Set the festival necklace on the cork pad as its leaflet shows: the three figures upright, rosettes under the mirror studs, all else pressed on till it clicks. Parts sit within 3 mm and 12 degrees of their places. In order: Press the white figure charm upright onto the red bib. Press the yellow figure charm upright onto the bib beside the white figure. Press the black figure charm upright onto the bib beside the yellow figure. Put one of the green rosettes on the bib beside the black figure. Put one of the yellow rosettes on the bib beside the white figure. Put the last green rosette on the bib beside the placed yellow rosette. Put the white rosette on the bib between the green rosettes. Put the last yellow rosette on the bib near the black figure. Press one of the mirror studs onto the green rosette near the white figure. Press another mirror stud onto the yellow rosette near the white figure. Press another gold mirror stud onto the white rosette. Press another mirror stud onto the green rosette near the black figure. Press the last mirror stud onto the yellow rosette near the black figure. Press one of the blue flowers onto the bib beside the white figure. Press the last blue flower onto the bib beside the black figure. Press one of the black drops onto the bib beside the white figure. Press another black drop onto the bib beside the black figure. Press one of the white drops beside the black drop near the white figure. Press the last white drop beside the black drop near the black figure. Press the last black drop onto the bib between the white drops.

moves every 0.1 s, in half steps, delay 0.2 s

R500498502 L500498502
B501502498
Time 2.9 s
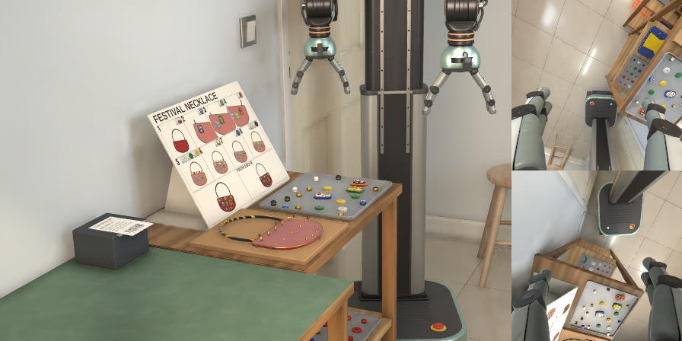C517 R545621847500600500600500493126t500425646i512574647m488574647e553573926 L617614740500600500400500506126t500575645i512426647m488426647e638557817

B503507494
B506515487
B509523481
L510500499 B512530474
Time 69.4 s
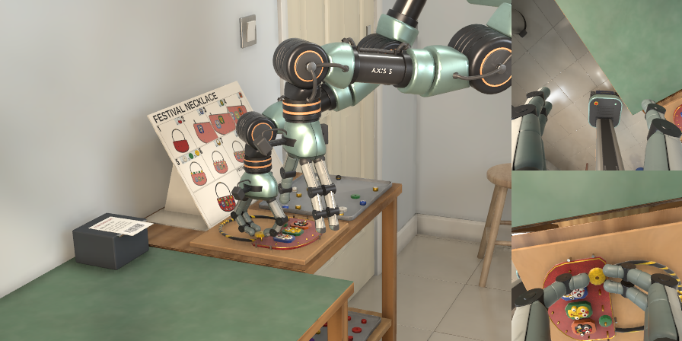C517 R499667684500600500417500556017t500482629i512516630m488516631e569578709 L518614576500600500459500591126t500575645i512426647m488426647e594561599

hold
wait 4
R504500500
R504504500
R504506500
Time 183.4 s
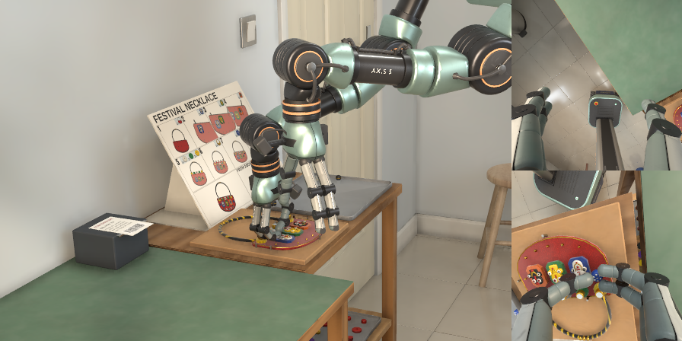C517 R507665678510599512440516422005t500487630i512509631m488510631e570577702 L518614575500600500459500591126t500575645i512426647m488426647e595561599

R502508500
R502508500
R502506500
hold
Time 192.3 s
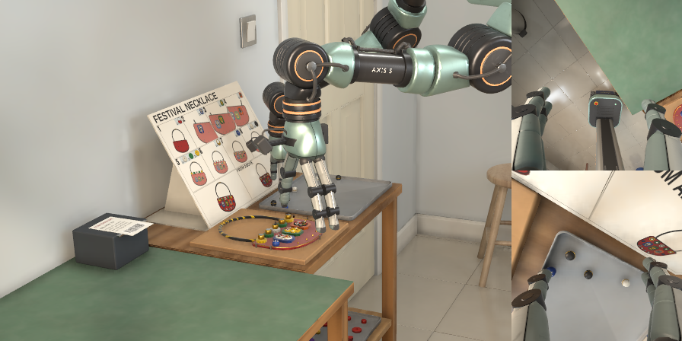C517 R513665761499599515493485599126t500425645i512574646m488574647e584571760 L518614576500600500459500591126t500575645i512426647m488426647e594561599

R524498505
R528498504t500501500
R526498505
R522500503
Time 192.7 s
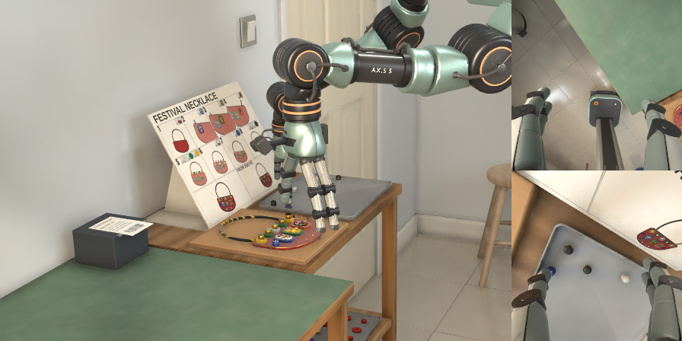C517 R516665762499599515493485599126t500424645i512574646m488574647e587570762 L518614576500600500459500591126t500575645i512426647m488426647e594561599

R516500501t500501501
hold
R504498500
R504492500
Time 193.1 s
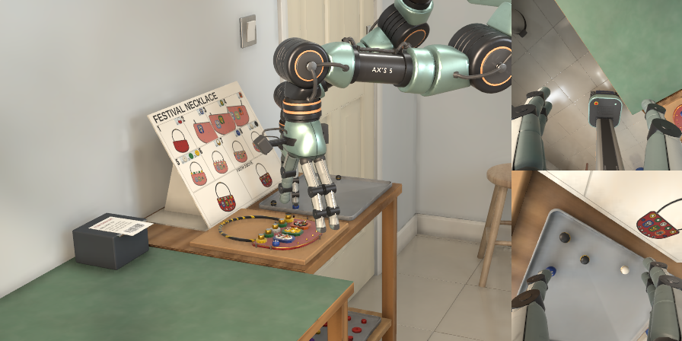C517 R520665762499599515493485599126t500425645i512574646m488574647e590569764 L518614576500600500459500591126t500575645i512426647m488426647e594561599

R504486502
R502488500
hold
Rt500499499
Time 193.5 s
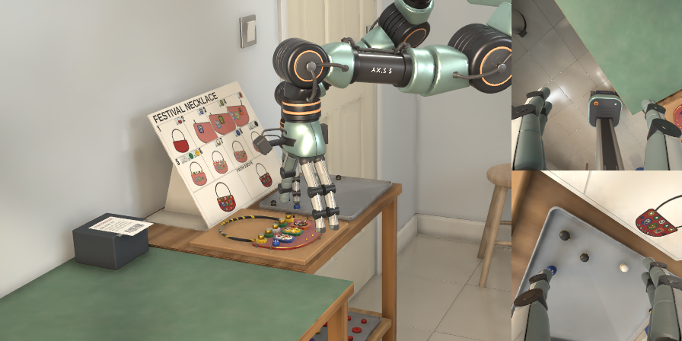C517 R520664763499599515493485599126t500425646i512574646m488574647e590568765 L518614576500600500459500591126t500575645i512426647m488426647e594561599

hold
Rt500504499i500495500m500496500
R504498494500494500500t500512500i500487500m500488500
R505498486498488500500t500512500m500488500
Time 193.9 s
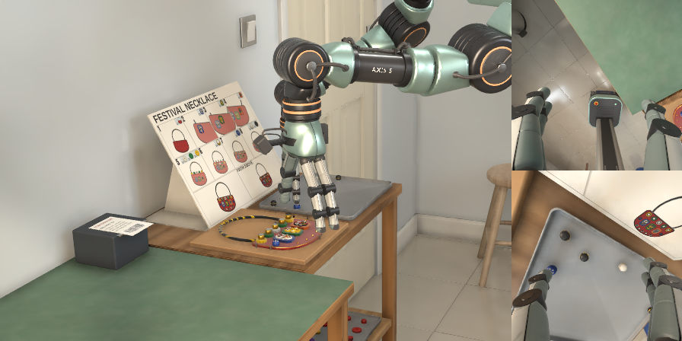C517 R520664763499599515493485599126t500425646i512574646m488574647e590568766 L518614576500600500459500591126t500575645i512426647m488426647e594561599

R506498472494478500500t500511500i500489500m500489500
R506498462490468499500t500507500i500488500m500489500
R507498454488460497500t500506500i500488500m500489500
R507500448488458497500t500505500i500488500m500489500
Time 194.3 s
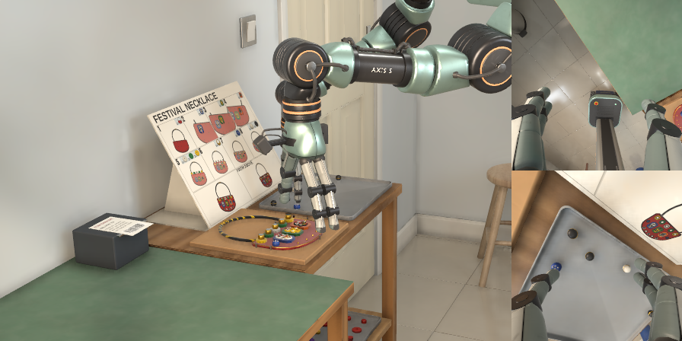C517 R521664760498599513485486598106t500438646i512560647m488561647e591568765 L518614576500600500459500591126t500575645i512426647m488426647e594561599

R507506450488458495500t500506500i500488496m500489499
R506512456490464495500t500507500i500488492m500489494
R504514466492472496500t500508500i500487486m500488490
R505512476494482498500t500509498i500488487m500487485
